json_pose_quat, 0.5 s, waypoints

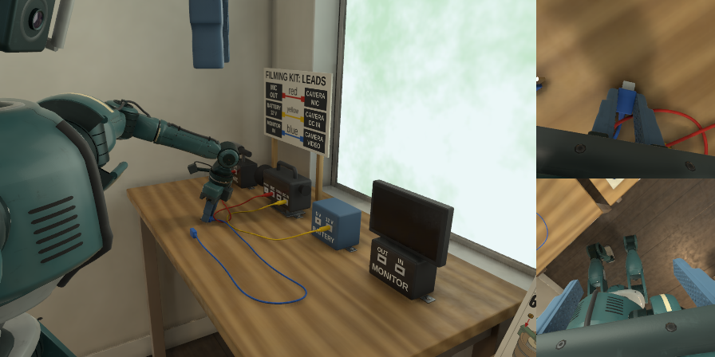R 322 -144 498, 0 0 -100, 0 -100 0, 110. L 230 642 17, -32 12 -94, 35 94 0, 20. Base. Camera 346 -503 501, 5 95 -31, 100 -6 0
{"right": {"position": [0.322, -0.144, 0.498], "rotation": [0.000, -1.000, 0.000, 0.000], "gripper": 0.110}, "left": {"position": [0.230, 0.642, 0.017], "rotation": [0.170, -0.177, -0.969, -0.031], "gripper": 0.020}, "base": [0.000, 0.000, 0.000]}

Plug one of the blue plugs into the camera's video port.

{"left": {"position": [0.241, 0.650, 0.073], "rotation": [0.159, -0.421, -0.890, -0.073], "gripper": 0.000}}
